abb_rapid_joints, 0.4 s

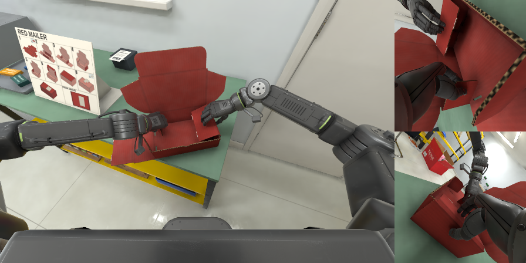R joints 62 43 -70 96 115 -56 -71, 486 -54 835, 10 32 -94, -24 93 29, 39, tips 13 13 105, 18 65 105, 3 64 105, -10 60 102, -23 61 92. L joints 78 58 -101 127 30 -50 19, 485 157 804, 44 28 -86, -49 87 3, 0, tips 13 -34 104, 18 -44 106, 4 -43 105, -10 -41 101, -22 -39 90. Torso joints 622. Base. Head 0 54. Camera 126 0 1282, 58 0 -81, 0 -100 0
T_ROB_R: MoveAbsJ [62.1,43.1,-70.5,95.8,114.7,-56.1,-71.5], vmax, fine, tool0;
T_ROB_R: g_MoveTo 38.7;
T_ROB_R: Set_thumb [12.5,13.2,104.5];
T_ROB_R: Set_index [17.8,65.2,105.0];
T_ROB_R: Set_middle [3.4,63.8,104.8];
T_ROB_R: Set_ring [-10.4,59.5,102.1];
T_ROB_R: Set_little [-22.8,60.8,92.0];
T_ROB_L: MoveAbsJ [78.1,58.1,-100.9,126.6,30.5,-50.2,18.8], vmax, fine, tool0;
T_ROB_L: g_MoveTo 0.0;
T_ROB_L: Set_thumb [12.6,-33.7,104.4];
T_ROB_L: Set_index [17.7,-43.6,105.6];
T_ROB_L: Set_middle [4.1,-42.7,105.3];
T_ROB_L: Set_ring [-10.1,-41.3,101.5];
T_ROB_L: Set_little [-22.5,-38.5,90.4];
Set_torso [622.3];
Set_base [0.0,0.0,0.0];
Set_head [-0.1,54.4];

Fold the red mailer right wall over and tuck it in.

T_ROB_R: MoveAbsJ [63.6,42.6,-72.2,96.5,111.7,-56.0,-68.6], vmax, fine, tool0;
T_ROB_R: g_MoveTo 38.0;
T_ROB_R: Set_thumb [13.1,13.7,104.5];
T_ROB_R: Set_index [17.8,64.8,105.0];
T_ROB_R: Set_middle [3.4,64.1,104.6];
T_ROB_R: Set_ring [-10.5,60.4,102.1];
T_ROB_R: Set_little [-22.7,60.7,92.0];
T_ROB_L: MoveAbsJ [78.1,58.1,-100.9,126.5,30.5,-50.1,18.8], vmax, fine, tool0;
T_ROB_L: g_MoveTo 0.5;
T_ROB_L: Set_thumb [14.5,-66.8,85.3];
T_ROB_L: Set_index [15.2,-19.1,90.9];
T_ROB_L: Set_middle [3.7,-37.3,102.2];
T_ROB_L: Set_ring [-9.4,-40.8,101.3];
T_ROB_L: Set_little [-20.7,-37.5,89.9];
Set_head [-0.2,54.3];
